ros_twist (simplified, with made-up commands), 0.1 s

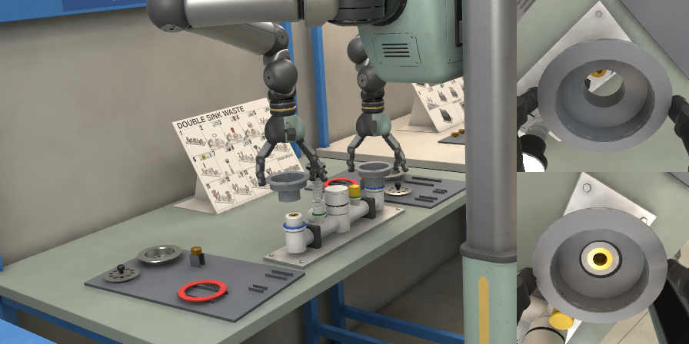R 335 -210 140, 2 0 -100, -83 -56 -2, 99, tips 0 -62 145, 23 77 145, 0 55 147, -23 78 145. L 336 151 202, 0 0 -100, 71 70 0, 98, tips 0 61 145, 23 -78 145, 0 -55 147, -23 -84 143. Base. Camera -706 1397 641, 65 -72 -25, -75 -65 -9

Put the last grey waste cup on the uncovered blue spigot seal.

right_twist: {linear: {x: 0.000, y: 0.000, z: 0.000}, angular: {x: 0.00, y: 0.00, z: 0.00}}
right_gripper: {position: 0.085}
right_thumb: {thumb_x: 0.000, thumb_y: 0.000, thumb_z: 0.000}
right_index: {index_x: 0.000, index_y: 0.000, index_z: 0.000}
right_middle: {middle_x: 0.000, middle_y: 0.000, middle_z: 0.000}
right_ring: {ring_x: 0.000, ring_y: 0.000, ring_z: 0.000}
left_twist: {linear: {x: -0.001, y: -0.021, z: -0.086}, angular: {x: -0.04, y: 0.01, z: -0.02}}
left_gripper: {position: 0.083}
left_thumb: {thumb_x: 0.000, thumb_y: 0.000, thumb_z: 0.000}
left_index: {index_x: 0.000, index_y: 0.000, index_z: 0.000}
left_middle: {middle_x: 0.000, middle_y: 0.000, middle_z: 0.000}
left_ring: {ring_x: 0.000, ring_y: 0.000, ring_z: 0.000}
cmd_vel: {linear: {x: 0.000, y: 0.000}, angular: {z: 0.00}}
